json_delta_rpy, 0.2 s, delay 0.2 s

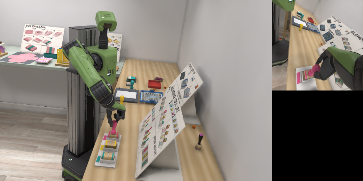R 492 -400 98, 0 0 -100, 14 99 1, 12, tips 11 28 125, 19 65 125, 7 43 72, -10 41 64. Base. Camera 1075 -1162 675, -49 78 -39, 82 56 10

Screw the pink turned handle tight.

{"arm": {"grip": 0.18, "thumb": {"thumb_x": -2.6, "thumb_y": -18.8, "thumb_z": 2.9}, "index": {"index_x": -2.4, "index_y": 17.5, "index_z": 3.7}}}
